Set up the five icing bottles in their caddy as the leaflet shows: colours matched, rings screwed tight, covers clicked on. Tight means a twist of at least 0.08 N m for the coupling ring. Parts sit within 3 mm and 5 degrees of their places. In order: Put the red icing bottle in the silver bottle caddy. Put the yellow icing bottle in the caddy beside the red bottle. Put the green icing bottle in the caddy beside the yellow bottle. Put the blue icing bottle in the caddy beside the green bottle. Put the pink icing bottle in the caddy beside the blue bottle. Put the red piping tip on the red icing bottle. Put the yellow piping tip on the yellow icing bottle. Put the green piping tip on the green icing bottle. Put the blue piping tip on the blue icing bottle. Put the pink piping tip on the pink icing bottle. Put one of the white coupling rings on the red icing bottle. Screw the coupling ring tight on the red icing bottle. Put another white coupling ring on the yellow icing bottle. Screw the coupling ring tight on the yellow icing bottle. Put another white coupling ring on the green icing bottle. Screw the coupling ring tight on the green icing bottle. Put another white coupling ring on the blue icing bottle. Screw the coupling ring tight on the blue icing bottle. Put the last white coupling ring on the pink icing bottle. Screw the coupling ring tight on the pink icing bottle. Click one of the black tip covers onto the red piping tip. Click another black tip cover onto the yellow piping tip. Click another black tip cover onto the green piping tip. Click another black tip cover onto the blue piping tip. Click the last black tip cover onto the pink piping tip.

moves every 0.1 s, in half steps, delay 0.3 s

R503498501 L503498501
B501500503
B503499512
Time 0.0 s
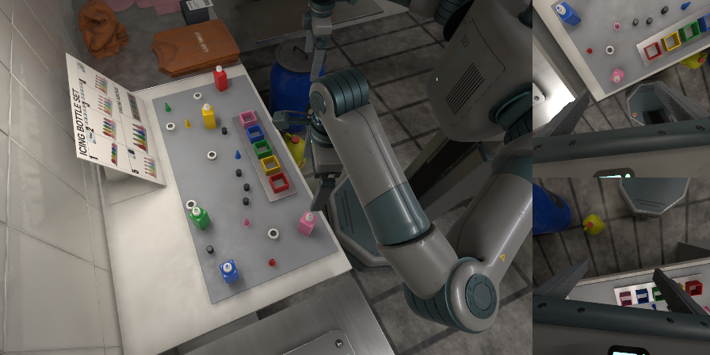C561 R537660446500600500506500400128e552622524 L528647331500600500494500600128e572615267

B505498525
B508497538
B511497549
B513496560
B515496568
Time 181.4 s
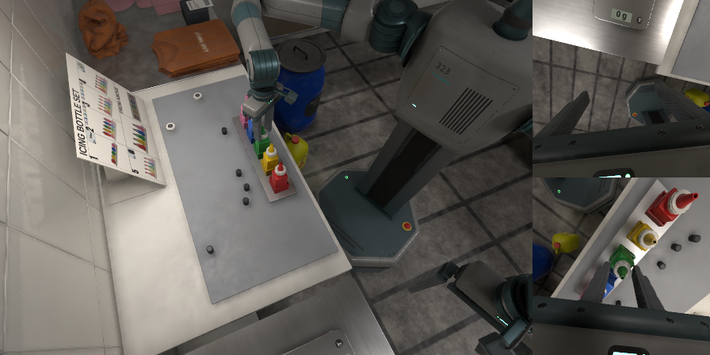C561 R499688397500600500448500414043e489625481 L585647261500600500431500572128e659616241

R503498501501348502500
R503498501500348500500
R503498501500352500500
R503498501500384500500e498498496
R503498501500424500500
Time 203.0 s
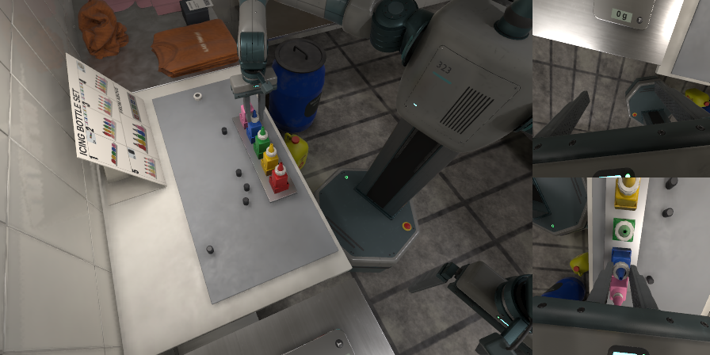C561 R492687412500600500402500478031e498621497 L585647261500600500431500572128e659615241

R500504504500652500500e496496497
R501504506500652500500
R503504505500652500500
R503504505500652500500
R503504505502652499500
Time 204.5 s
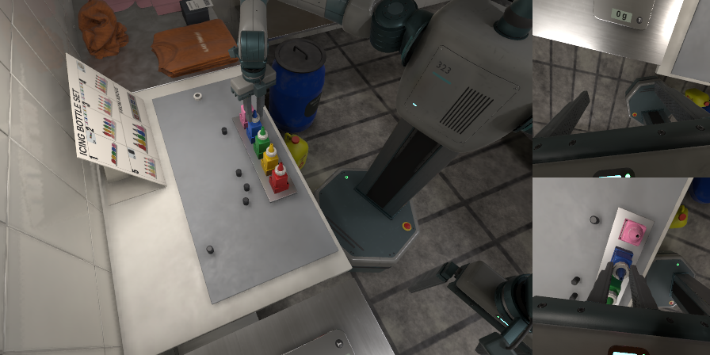C561 R492688414499600500584501555031e499620499 L585647261500600500431500572128e659615241

R501498502
hold
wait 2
R503498501
hold
hold
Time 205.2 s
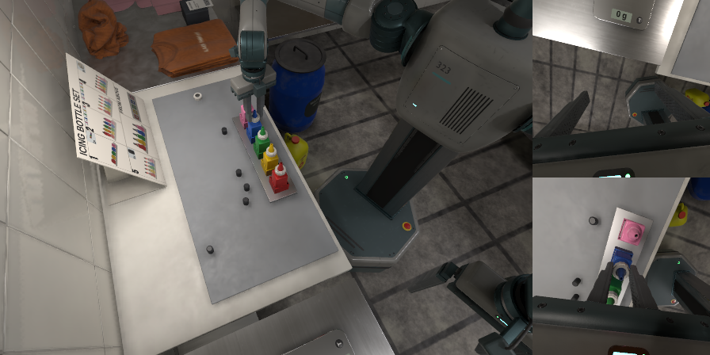C561 R492688414500600500584500554031e499620499 L585647261500600500431500572128e659616241

hold
R503500501500472500514
R503502501500442500512
R503502501500404500500
R503500501500376500500
R502498499500360500500
R504498498501352502500
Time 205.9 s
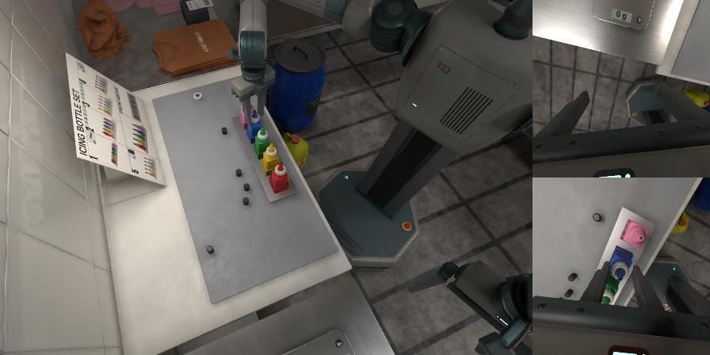C561 R492688414500600500574500568043e499620499 L585647261500600500431500572128e659615241

R504498498501350502500
R504498498501348502500
R502498499500348500500
R502498499500348500500
R503498501500350500500
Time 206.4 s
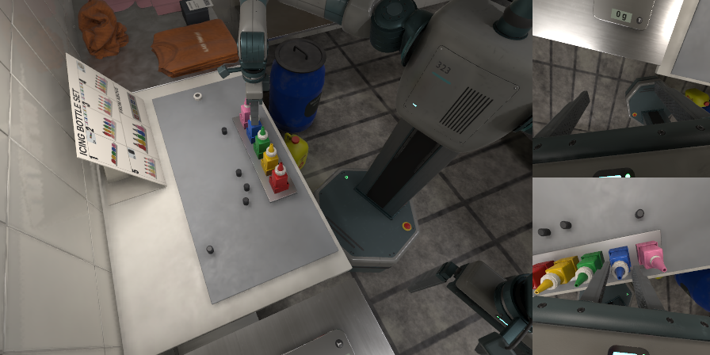C561 R492688414500600500484500599043e499621498 L585647261500600500431500572128e659615241

R503498501500350500500
R503498501500350500500
R503498501500350500500
R502498499500348500500e496496500
R502496499500348500500
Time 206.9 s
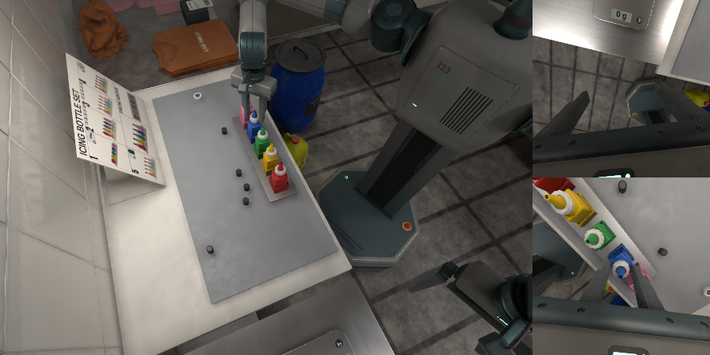C561 R492688413500600500406500534043e499621498 L585647261500600500431500572128e659615241

R502496499500348500500
R503496501500350500500
R503498501500350500500
R503498501500350500500
R503498501500348500500
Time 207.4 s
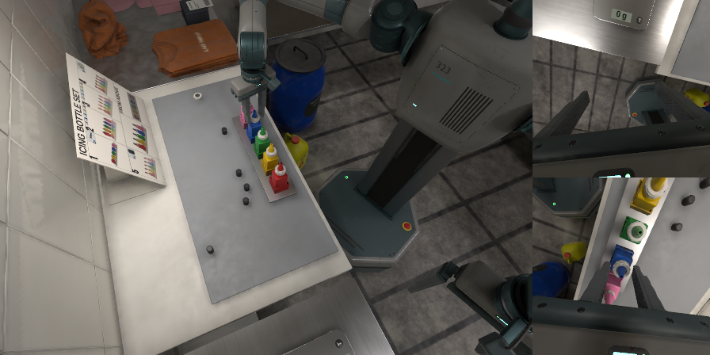C561 R492688413500600500425500434043e499621498 L585647261500600500431500572128e659616241

R503498501500348500500
R503498501500348500500
R503498501500350500500
R502498499500354500500
R502498499498384501500
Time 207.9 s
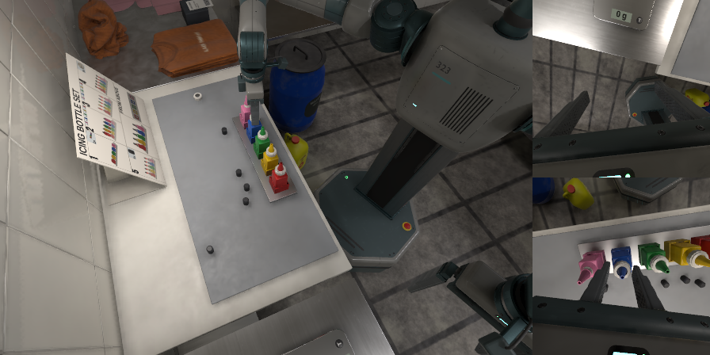C561 R492688413500600500521500402043e499621498 L585647261500600500431500572128e659616241

R502498499499422503500
R503498501501460502500
hold
R503498501500496500500
hold
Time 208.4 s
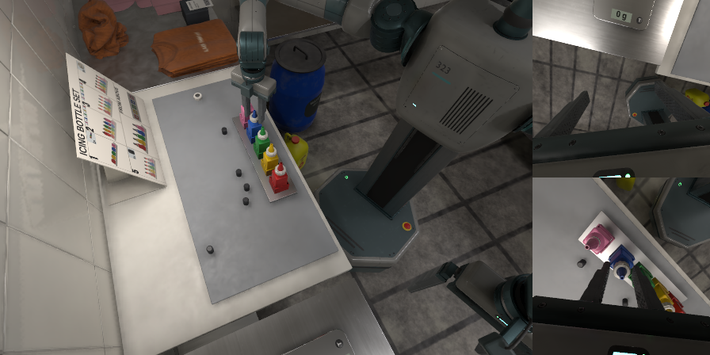C561 R492688413500600500587500450043e499621498 L585647261500600500431500572128e659616241

hold
hold
R503498501500510500483
R502498499500524500500
R502498499500550500500
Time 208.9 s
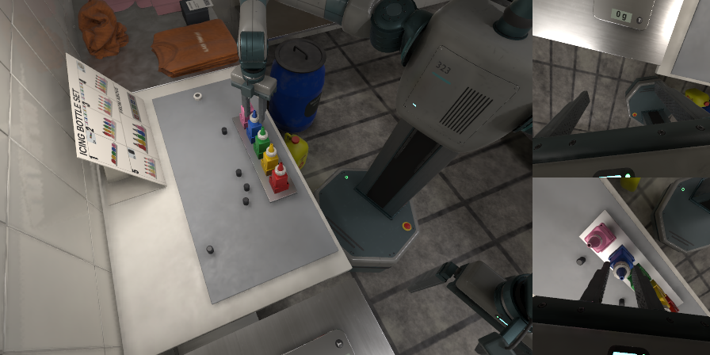C561 R492688413500600500589500454043e499621498 L585647261500600500431500572128e659616241

R503498501500578500500e496496495
R503498501500608500500
R503498501500630500500
R503498501500644500500
R501498502500648500500
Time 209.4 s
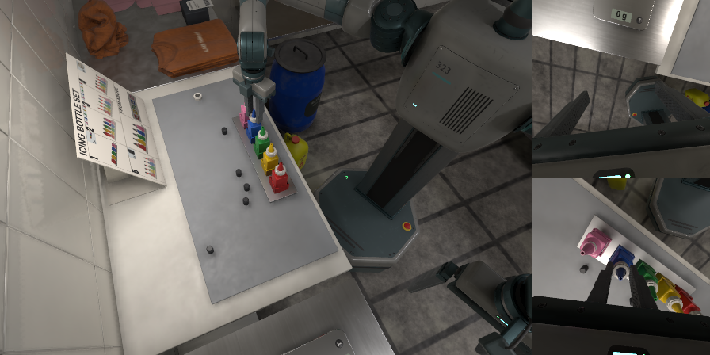C561 R492688413500600500571500430031e499621498 L585647261500600500431500572128e659616241

R501498502500650500500
R501498502500650500500
R501498502500652500500
R501498502502652499500
R503498501502652499500
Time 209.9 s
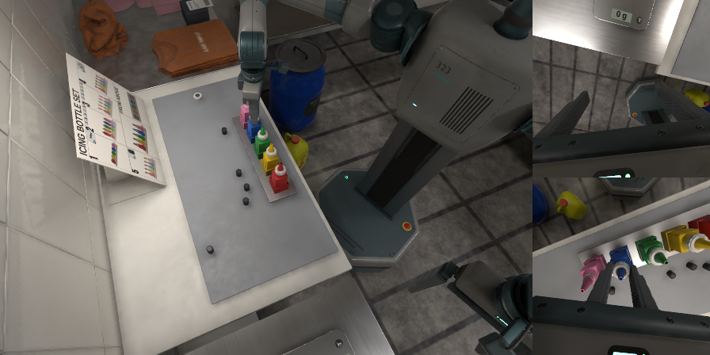C561 R492688413500600499479499402031e499621498 L585647261500600500431500572128e659615241

R503498501502652499500
R503498501501650502500
R503498501501650502500e495500494
R503498501501650502500
R501498502500652500500
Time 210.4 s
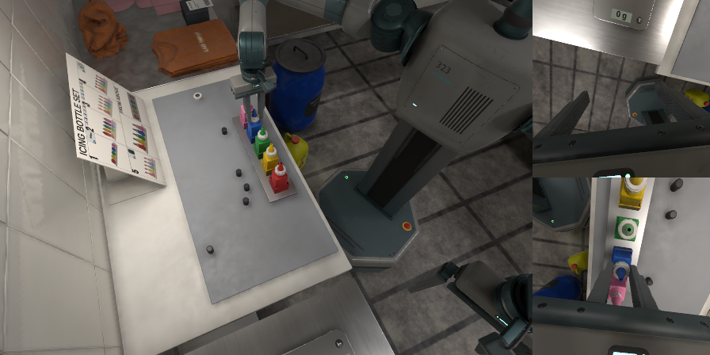C561 R492688413501600500404501472031e499621498 L585647261500600500431500572128e659615241

R501498502500652500500
R501498502500652500500
R501498502502650499500
R501498502503650501500
R501498502503650501500
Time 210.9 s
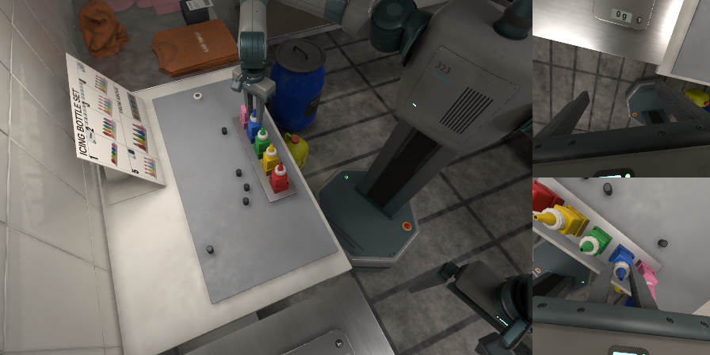C561 R492688413501600499429501570031e499621499 L585647261500600500431500572128e659616241

R503498501503652501500
R504498503502650499500e495500494
R504498503502646499500
R503498501500636500500
R503498501500596500500
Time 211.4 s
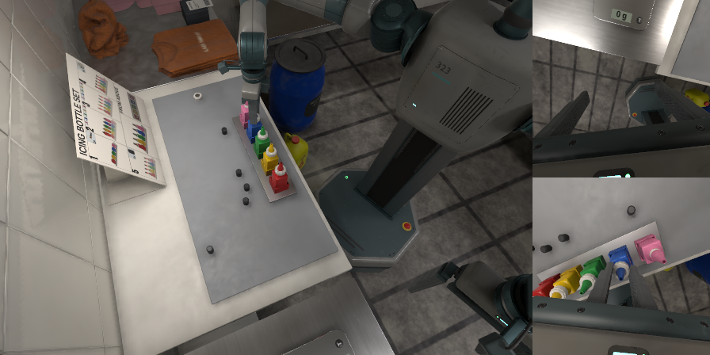C561 R492688413500600499526501596031e499621498 L585647261500600500431500572128e659616241

R503498501500554500500
hold
hold
hold
hold
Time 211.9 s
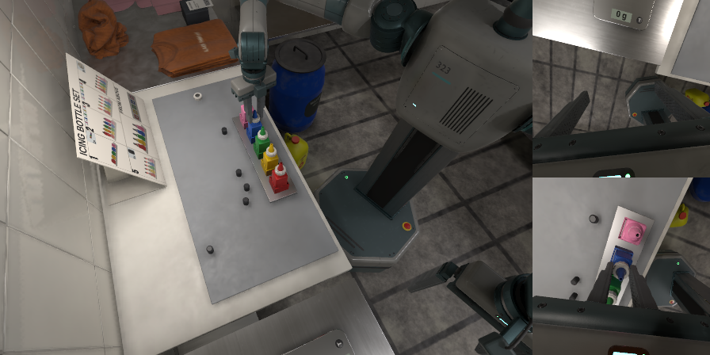C561 R492688413500600499584500554031e499621499 L585647261500600500431500572128e659616241

R503498501503472501514
R503498501503442501512
R502498499500402500500
R502498499500376500500
R503498501500360500500
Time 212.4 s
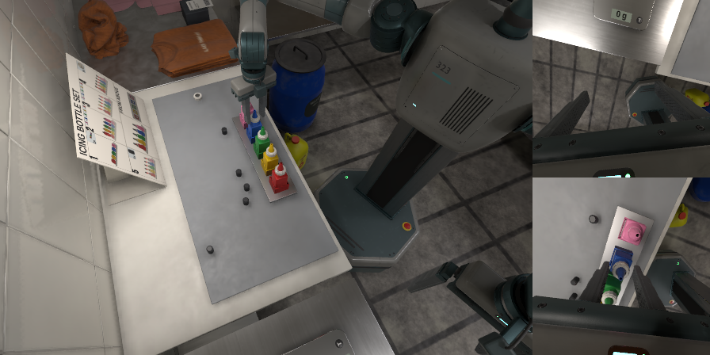C561 R492688413500600500581500559045e499621499 L585647261500600500431500572128e659616241

R503498501500352500500
R503498501500350500500
R503498501498350501500e497492499
R503498501498350501500
R501496502498350501500
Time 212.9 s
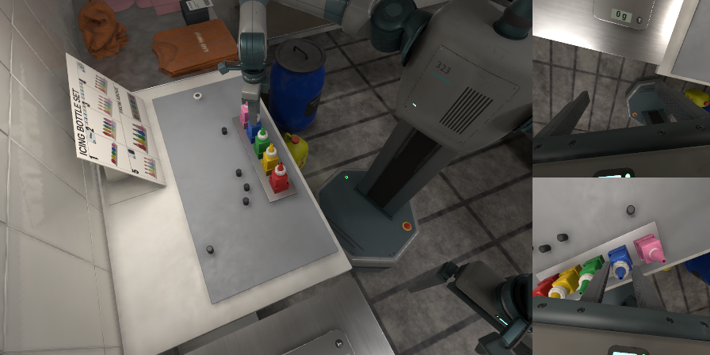C561 R492688413500600500505500600043e499622498 L585647261500600500431500572128e659616241

R503496501500348500500
R503498501501348502500
R502498499501348502500
R502498499500350500500
R502498499500350500500
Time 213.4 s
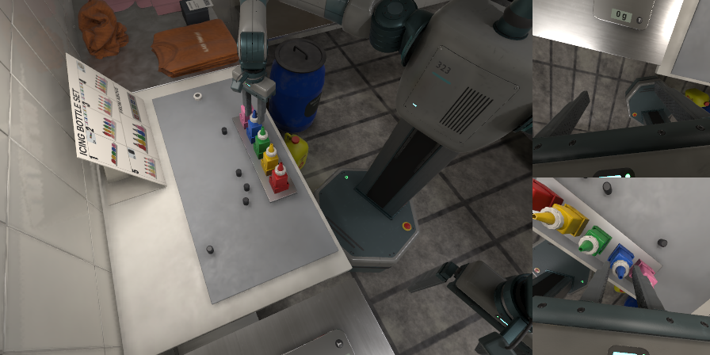C561 R492688413500600500415500553043e499620498 L585647261500600500431500572128e659616241

R503498501500350500500
R503498501500348500500
R503498501500348500500
R503498501500348500500
R502498499500350500500
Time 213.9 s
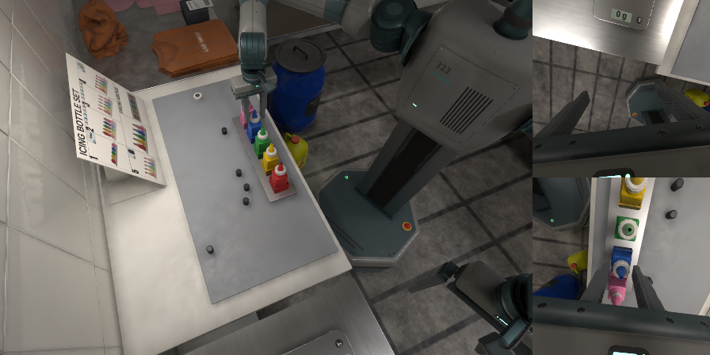C561 R492688413500600500412500452043e499621498 L585647261500600500431500572128e659616241

R502498499500350500500
R502498499500350500500
R503498501500348500500
R503498501500348500500e497498499
R503498501501354502500
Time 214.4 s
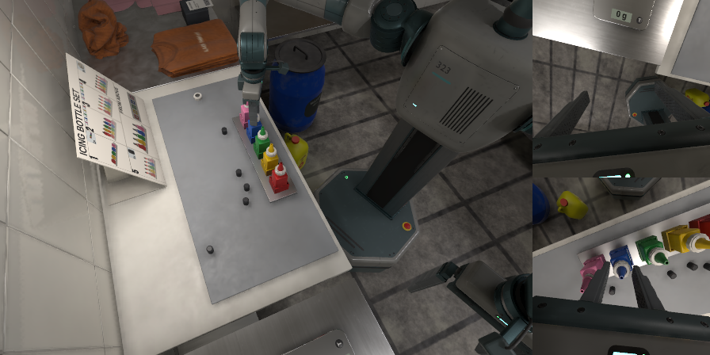C561 R492688413500600500500500400043e499621498 L585647261500600500431500572128e659616241

R503498501499384503500
R503498501500422500500
R503498501500460500500
hold
hold
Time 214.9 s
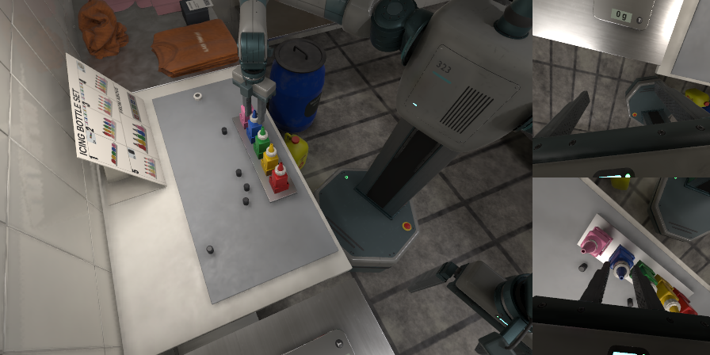C561 R492688413500600500583500444043e499621498 L585647261500600500431500572128e660615241

hold
hold
R503498501500510500483
R503498501500524500500
R503498501500550500500
R501498502500578500500
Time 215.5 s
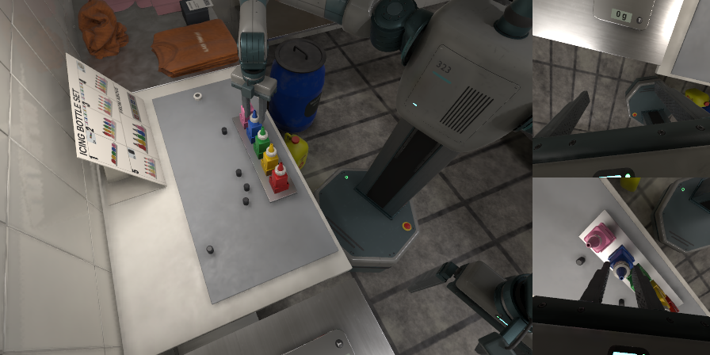C561 R492688413500600500589500454043e499621498 L585647261500600500431500572128e660615241

R501498502500608500500
R501498502500630500500
R502498499500644500500
R502498499500650500500
R503498501500652500500
